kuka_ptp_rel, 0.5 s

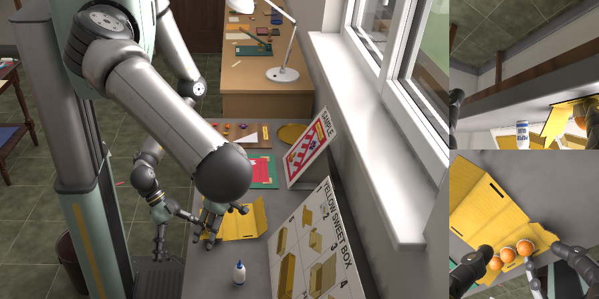R joints 63 44 -118 119 -40 -36 -87, 304 -136 106, 7 20 -98, -57 -80 -20, 63, tips 0 -43 145, 23 101 131, 0 37 145, -23 101 131. L joints 28 0 -143 80 52 -59 -39, 188 -123 5, 53 -42 -74, 71 69 12, 126, tips 0 77 144, 23 -103 129, 0 -74 147, -23 -103 129. Torso joints 880. Base. Camera 294 -985 963, 2 81 -58, 100 -3 -1

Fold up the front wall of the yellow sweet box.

R: PTP_REL {A1 1.82, A2 -13.99, A3 6.66, A4 -11.49, A5 -21.13, A6 6.88, A7 31.33}
R: GRIP(60.0)
R: SET_thumb({thumb_x 0.0, thumb_y 1.1, thumb_z -6.1})
R: SET_index({index_x 0.0, index_y 2.2, index_z -2.7})
R: SET_middle({middle_x 0.0, middle_y 1.1, middle_z -5.6})
R: SET_ring({ring_x 0.0, ring_y 2.2, ring_z -2.7})
L: PTP_REL {A1 -0.05, A2 -0.07, A3 -0.07, A4 -0.08, A5 0.09, A6 -0.03, A7 -0.03}
L: GRIP(117.8)
